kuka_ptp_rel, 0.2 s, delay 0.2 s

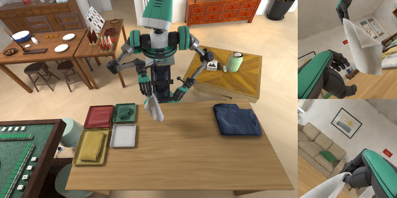R joints 73 40 -52 110 29 -64 48, 613 -78 408, 57 15 -81, 78 20 59, 0, tips 15 37 125, 20 51 126, 4 49 127, -12 47 122, -28 49 110. L joints 5 50 -28 118 28 1 18, 490 99 175, 61 -52 -60, -49 35 -80, 51, tips 15 -14 124, 21 -80 125, 4 -80 125, -12 -81 122, -27 -82 109. Torso joints 289. Base. Camera 1199 -15 1108, -61 -8 -79, -1 100 -9

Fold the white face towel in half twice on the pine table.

R: PTP_REL {A1 -0.01, A2 0.04, A3 0.02, A4 0.05, A5 0.01, A6 -0.01, A7 0.01}
L: PTP_REL {A1 11.19, A2 3.68, A3 -8.65, A4 -0.66, A5 7.25, A6 -3.47, A7 4.36}
L: GRIP(41.6)
L: SET_thumb({thumb_x 0.0, thumb_y 0.3, thumb_z 0.0})
L: SET_index({index_x 0.0, index_y 2.7, index_z 0.0})
L: SET_middle({middle_x 0.0, middle_y 2.1, middle_z 0.0})
